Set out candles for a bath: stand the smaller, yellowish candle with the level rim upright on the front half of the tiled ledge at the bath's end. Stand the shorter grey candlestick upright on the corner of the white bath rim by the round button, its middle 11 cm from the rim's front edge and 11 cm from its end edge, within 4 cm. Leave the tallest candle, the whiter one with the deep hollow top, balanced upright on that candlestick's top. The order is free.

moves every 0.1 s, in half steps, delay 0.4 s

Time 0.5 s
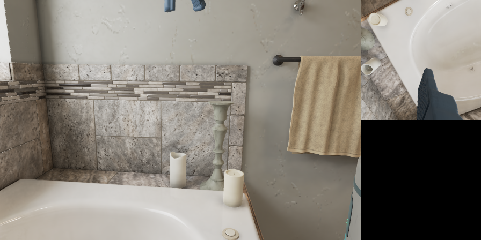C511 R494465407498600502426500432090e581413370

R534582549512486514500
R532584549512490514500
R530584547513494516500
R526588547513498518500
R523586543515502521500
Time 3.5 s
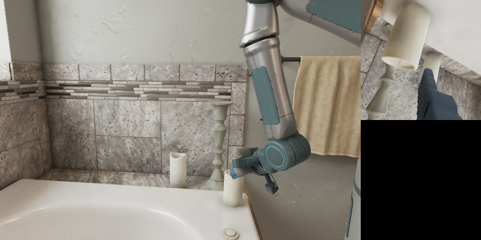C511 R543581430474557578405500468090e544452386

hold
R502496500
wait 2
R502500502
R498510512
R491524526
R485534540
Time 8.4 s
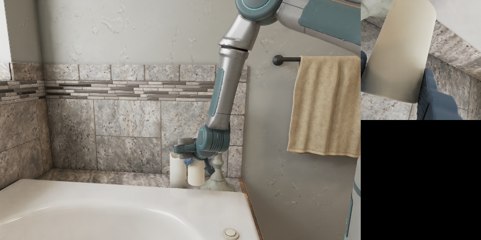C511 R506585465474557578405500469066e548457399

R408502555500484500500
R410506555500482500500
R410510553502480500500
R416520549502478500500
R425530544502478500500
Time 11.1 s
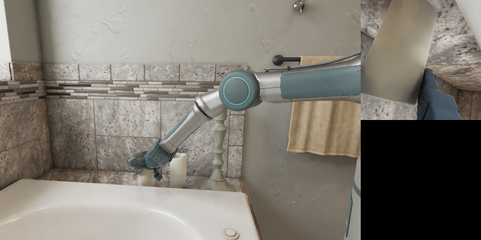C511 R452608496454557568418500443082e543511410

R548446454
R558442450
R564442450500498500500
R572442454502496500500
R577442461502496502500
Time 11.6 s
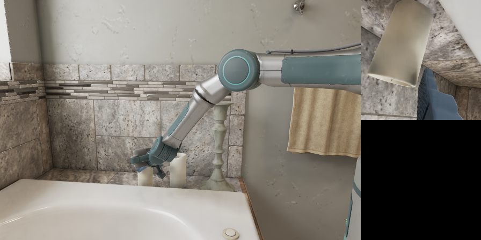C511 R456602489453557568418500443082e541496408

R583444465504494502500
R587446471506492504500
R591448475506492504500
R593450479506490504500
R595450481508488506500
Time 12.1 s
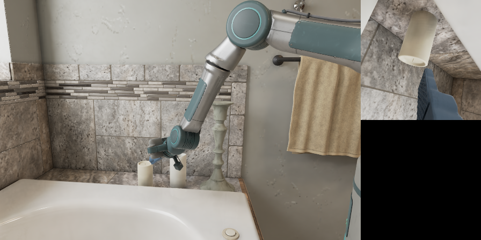C511 R471589478451556567419500441082e546469405

R597452483508488508500
R597452485508488508500
R596452489510488508500
R596450493510488508500
R598450495510488508500
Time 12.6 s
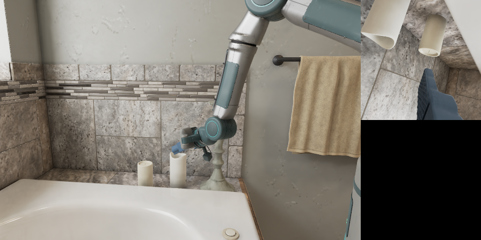C511 R494575470444550565424500435082e557452408

R598450497510488510500
R598450501510490510500
R596450505510490512500
R594448509510490512500
R589446521510490512500
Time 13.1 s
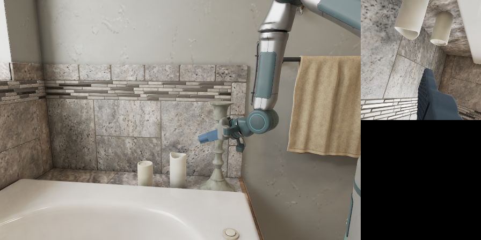C511 R521561466432540561433500426082e574442415

R581444533512490512500
R561448546510490514500
R536456555508492512500
R508470550506496508500
R489484538504498504500
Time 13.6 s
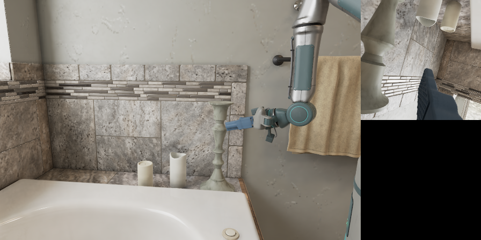C511 R543550467424530558440500420082e598436423

R485494518
R494496506
hold
hold
hold
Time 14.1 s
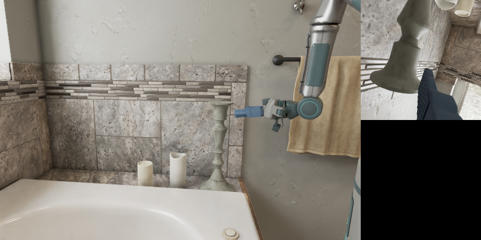C511 R553539480418518554445499416082e610435426

hold
R498498496
R498498494
hold
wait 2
R482502505
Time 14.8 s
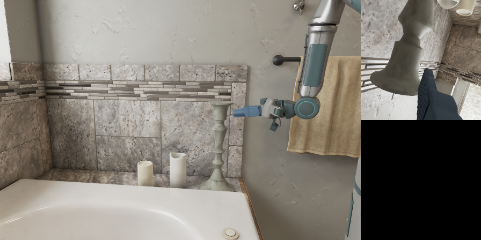C511 R552539481418518554445500416082e610435426

R463508515502500500500
R447512526
R441514530
R447510528
R459508523500502500500
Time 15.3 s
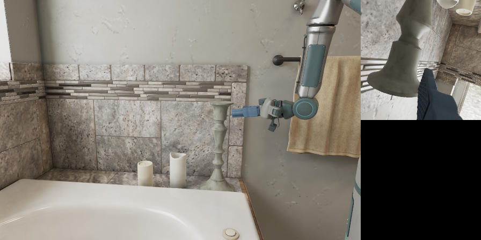C511 R550540482418518554445500416082e609435426

R469504519
R475504515
R482502513
R488500510
hold
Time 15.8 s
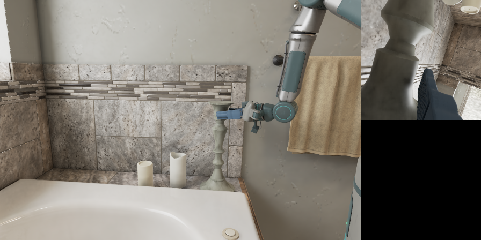C511 R537543489418517554445500416082e600441428

R498496500
hold
hold
R500498498500500500460
R500498498500500500460
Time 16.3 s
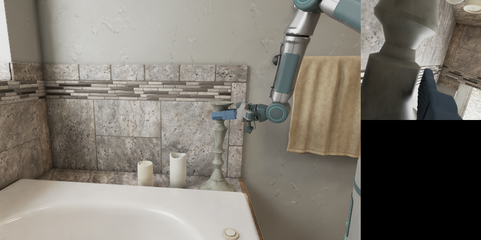C511 R533544492418517554445500417082e597443429

R500498498500500500460
hold
R500498496500500500460
R500498496502500500490
R500496496502500500490
R500488496500500500490
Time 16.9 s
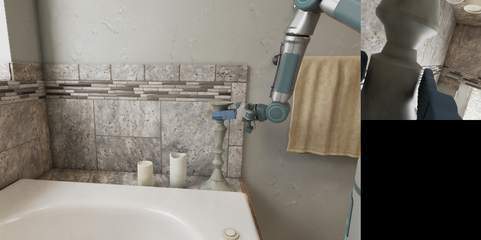C511 R533544493418518554445500417065e597443429

R500476496
R498458498
R500444498
R500432498
R500430498504500498500
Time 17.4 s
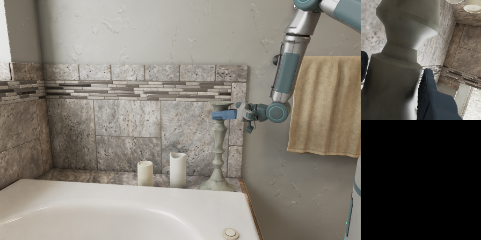C511 R533544492418518554445499417064e597443429

R500440500
R500456500
R502474498
hold
R500494498
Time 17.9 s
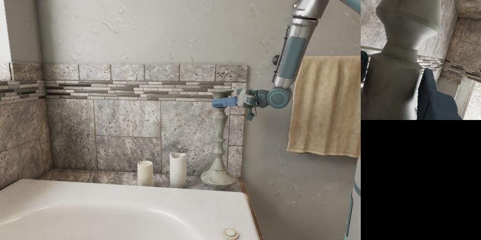C511 R533531492418518554445499417064e600433421

hold
hold
hold
R501492482502496498500
R497490466502490498500
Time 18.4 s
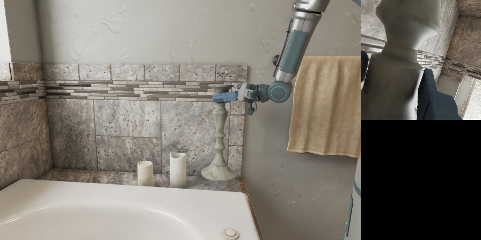C511 R533526493418517554445500417064e601429418

R498486446502484500500
R496484430502480500500
R495484414502478498500
R493484404502474498500
R493484398504472500500
R495488398504472500500
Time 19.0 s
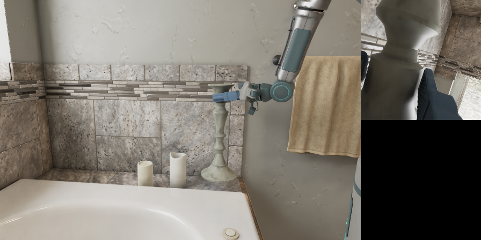C511 R533525486415517549450500413064e602428416

R493492398502472500500
R493496398502472498500
R495504404502474498500
R497510414504476500500
R496520432502478502500
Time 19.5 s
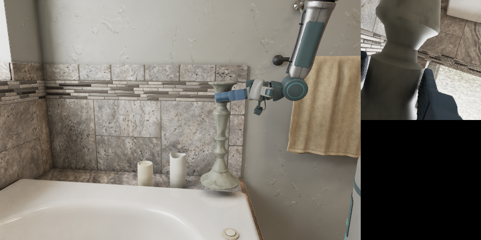C511 R531522462406517530470500405064e604423411

R498524450502484502500
R499524470502490502500
R501522482502494502500
R500518490
R500514496
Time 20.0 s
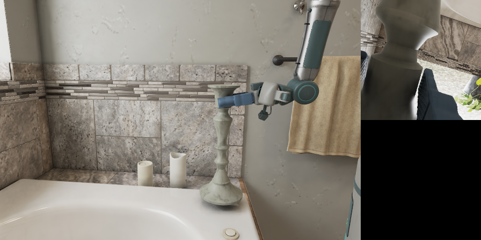C511 R530525440402517509491500400064e603423411

R500506498502498500500
R502498498
hold
hold
R500502498500500500526
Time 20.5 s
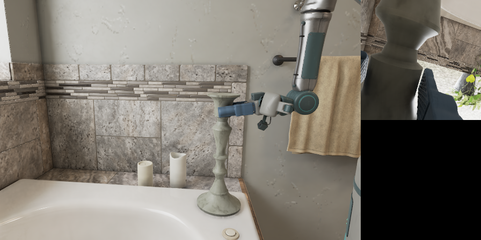C511 R529531435401515504496500400064e600429417

R500500498
R502500496
hold
hold
hold
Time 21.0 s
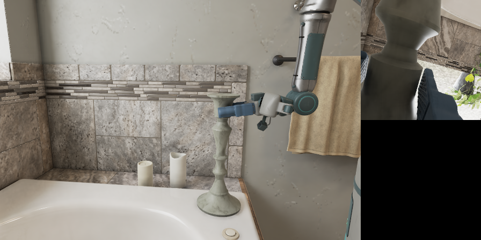C511 R529532435401514503497500400064e600429417

R502496496
R510496494
R522496493
R538496497
R552498502500502500500
R568508514500504500500
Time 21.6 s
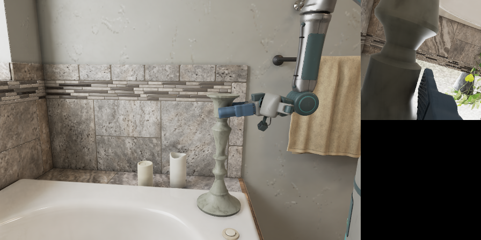C511 R529532435401515503497500400090e600429417

R573522530500506500500
R564542550500506500500
R544558565500506498500
R516568573500502492500
R490570574500500486500
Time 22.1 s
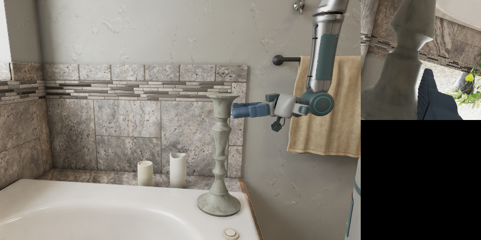C511 R541532436401515504496500400090e608429420

R470568571499502484500
R456566567499504482500
R444564560499506480500
R436562556499508478500
R432560552499510478500
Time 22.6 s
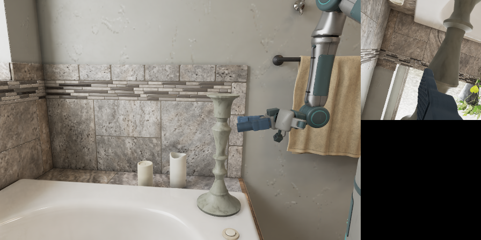C511 R549550455402520507493500400090e615442433

R430558552499512478500
R430558552499512478500
R430560552499510480500
R434560554499508482500
R442562556498504486500
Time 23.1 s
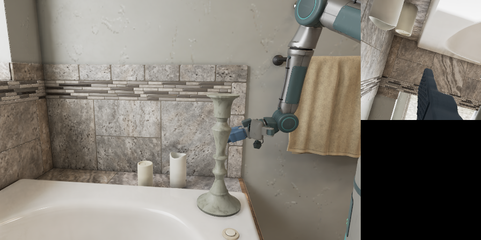C511 R533567471408537511488500401090e603452437

R456562555500494492500
R468560549500488498500
R475546535502488500500
R477530519502492502500
R484512505
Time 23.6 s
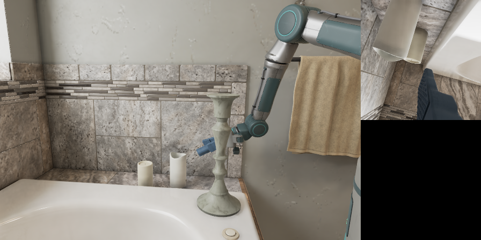C511 R517584486415550514484500401090e589464438

hold
hold
hold
hold
hold
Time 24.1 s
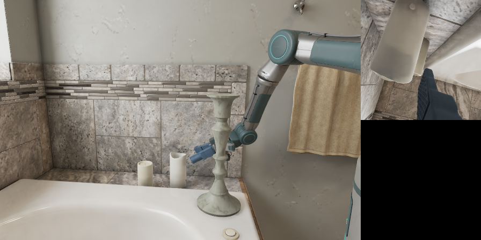C511 R511594492413550507492500400090e587480443

R500496500
hold
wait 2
R486508500
R470520501
R454532500
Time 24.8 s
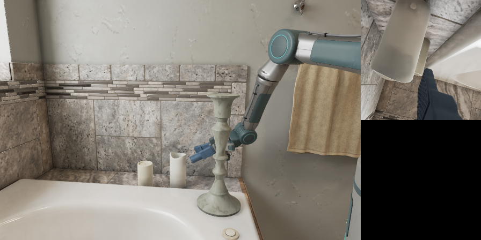C511 R511593493413550508491500400090e587480443

R448534500
R452528502
R462520503
R472514501
R476512501
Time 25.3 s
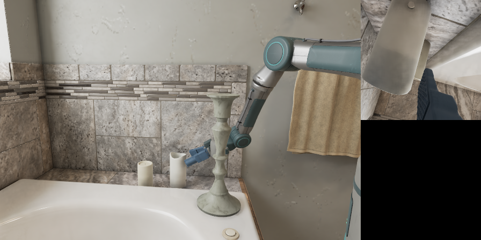C511 R504599493413550507492500400090e583485442

R480510501
R486506502
R494502500
hold
hold
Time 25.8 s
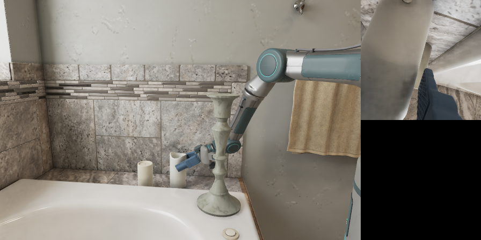C511 R495604494413550507492500400090e578494441

R500498498500500500469
hold
hold
hold
hold
hold
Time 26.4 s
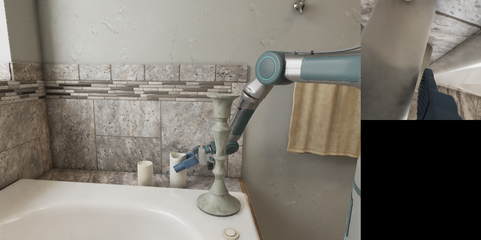C511 R494605495414550507491500400090e577496440

R500496496
R500484498
R500470498
R500450500
R502438498
R500434500
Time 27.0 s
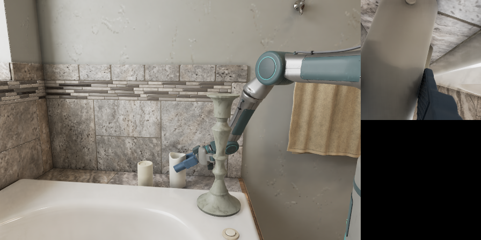C511 R494605495413550508491500400076e577496440

R500444500
R500466500
hold
hold
hold
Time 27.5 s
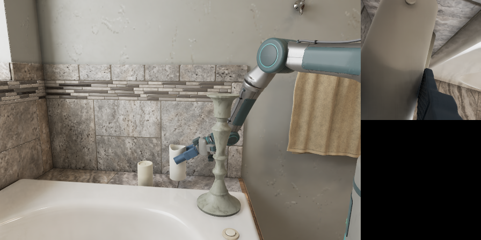C511 R494594495414550508491500400076e577485439

R502478500
R502456502
R504428504502498500500
R504408506502496500500
R504392506502496500500
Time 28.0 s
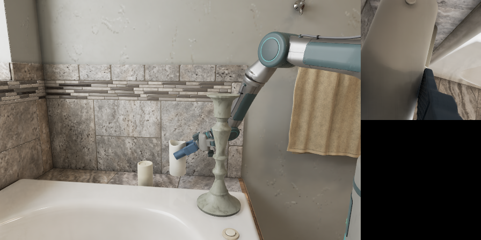C511 R494590495414550507491499400076e578482439

R504386504502496500500
R506384498
R510386494502496500500
R510386488
R513386484
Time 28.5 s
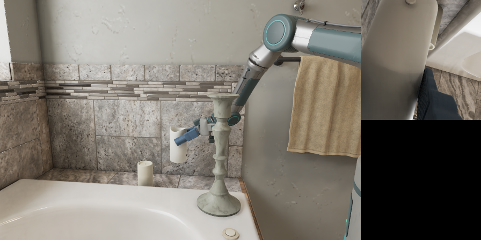C511 R494572496414550506493500400076e581468436

R515386474500498502500
R519390467500496502500
R521394457
R524398451502498500500
R528402443
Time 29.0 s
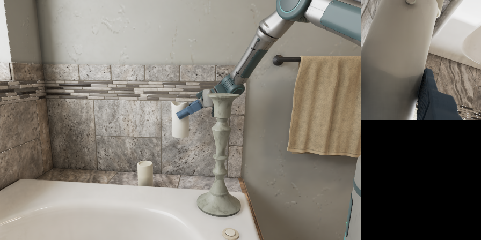C511 R497543495414550505495500400076e586448428

R530408439
R532412437
R532414435500500500500
R536418431
R540422425502502500500
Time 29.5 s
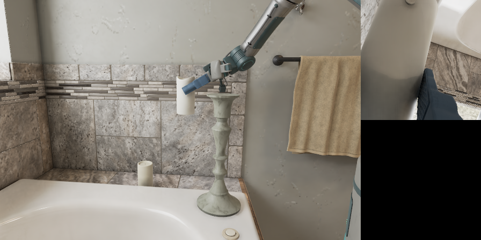C511 R503516484413550504496500400076e594427413

R545430421
R547440417500502500500
R551456414500502500500
R553472410500502500500
R551490412500502500500
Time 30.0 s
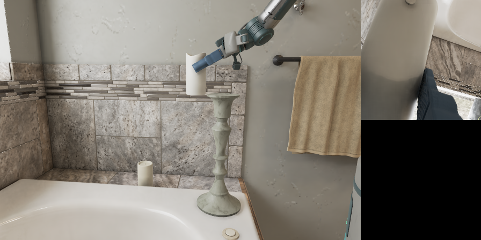C511 R512495466414550505495500400076e605411391

R549504418
R538512437
R527514457
R513508478
hold
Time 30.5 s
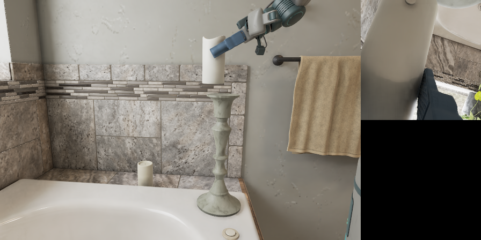C511 R525486444414550508491500400076e617402367

R502498498502500500500
hold
hold
hold
hold
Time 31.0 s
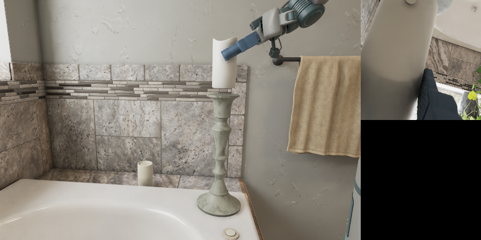C511 R531488434414550507492500400076e621401360

R502504496502500502500
R502512496502500504500
R500516496
R500516496
R502514496500500500500
R502508498
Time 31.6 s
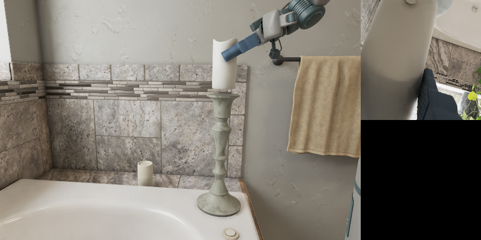C511 R531490434413549508492501400076e621401360

R502502500
hold
R502498498
hold
R502500498500500500514
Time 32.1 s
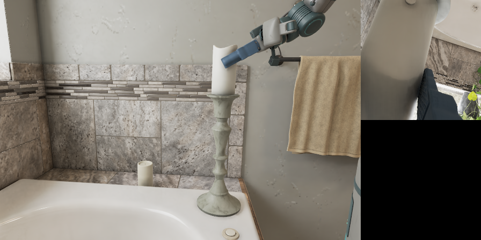C511 R531494433413548507491500400076e620401363

hold
R500500496
R500498496
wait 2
R502496496
R510492494
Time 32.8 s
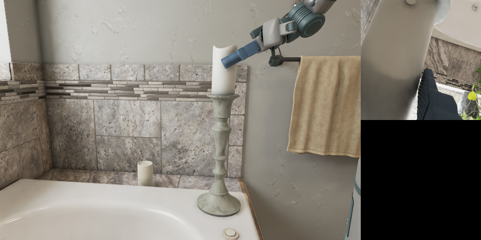C511 R531494433413548507492500400090e620401364

R520488493
R534480493
R544472493
R558460490
R570450488
R576444491
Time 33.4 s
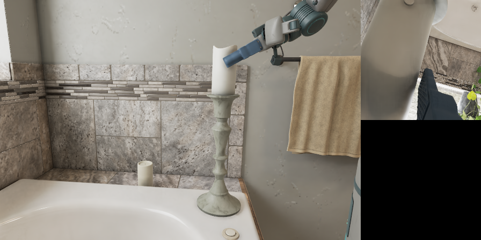C511 R532493433413548507491500400090e621401361

R574444492
R558454494
R542468495
R522482499
hold
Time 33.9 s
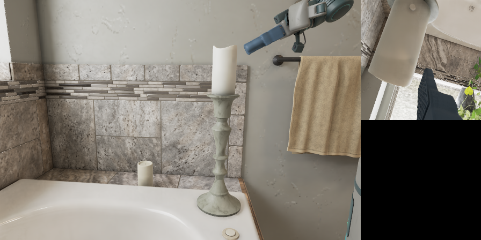C511 R549482431413548508491500400090e626401348

hold
hold
hold
hold
hold
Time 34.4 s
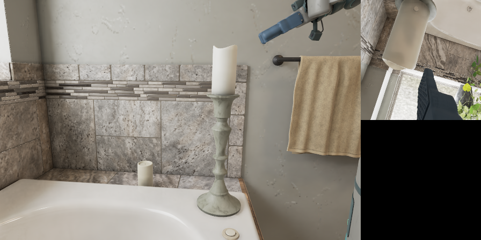C511 R559475430413548508491500400090e627401342

hold
hold
hold
hold
hold
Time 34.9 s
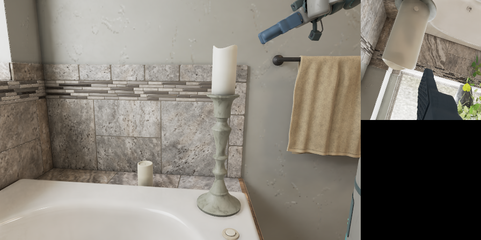C511 R558475430413548507491500400090e627401342

hold
hold
hold
hold
hold
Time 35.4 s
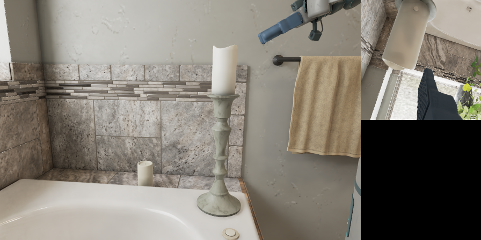C511 R558475430413548507491500400090e627401342

done
